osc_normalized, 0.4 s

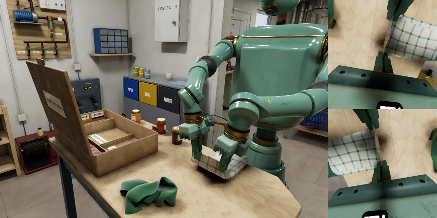R 594 -5 68, -1 21 -98, 100 0 -1, 2. L 595 95 68, 0 -21 -98, -100 0 0, 2. Base. Camera 1127 390 438, -65 -70 -30, -73 68 1

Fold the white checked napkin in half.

[0.012, 0.001, -0.012, -0.005, -0.029, -0.007, 1.00, 0.003, 0.003, -0.008, 0.000, -0.026, 0.000, 0.98, 0.000, 0.000, 0.000]
